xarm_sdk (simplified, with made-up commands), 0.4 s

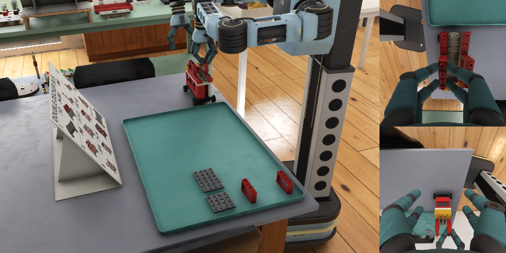R 470 -241 919, -8 34 -94, -97 -22 0, 80, tips 19 -48 131, 19 48 131, -19 48 131, -19 -48 131. L 400 -45 920, -3 -1 -100, 98 20 -3, 8, tips 19 12 130, 19 -13 130, -19 -12 131, -19 12 131. Base. Camera 574 1417 1510, -6 -85 -52, -100 9 -3
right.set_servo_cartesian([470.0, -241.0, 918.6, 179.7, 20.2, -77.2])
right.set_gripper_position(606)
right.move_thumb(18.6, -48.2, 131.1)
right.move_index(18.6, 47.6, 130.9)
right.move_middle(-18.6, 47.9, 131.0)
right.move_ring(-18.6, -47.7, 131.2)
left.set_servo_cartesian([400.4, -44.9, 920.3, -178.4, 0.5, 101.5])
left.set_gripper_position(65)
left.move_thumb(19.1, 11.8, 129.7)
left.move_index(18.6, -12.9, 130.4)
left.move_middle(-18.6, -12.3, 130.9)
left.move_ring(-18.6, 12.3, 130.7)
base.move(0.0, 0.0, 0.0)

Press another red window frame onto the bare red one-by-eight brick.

right.set_servo_cartesian([470.7, -240.8, 918.2, 179.7, 20.1, -77.2])
right.set_gripper_position(608)
right.move_thumb(18.6, -48.5, 131.0)
right.move_index(18.6, 47.8, 131.1)
right.move_middle(-18.6, 48.0, 130.8)
right.move_ring(-18.6, -47.4, 131.0)
left.set_servo_cartesian([401.1, -45.1, 918.8, -178.2, 0.4, 101.5])
left.set_gripper_position(0)
left.move_thumb(19.3, -8.2, 119.7)
left.move_index(17.6, 21.1, 108.4)
left.move_middle(-19.6, 23.7, 106.0)
left.move_ring(-19.6, -22.7, 107.7)
base.move(-0.1, 0.1, 0.0)
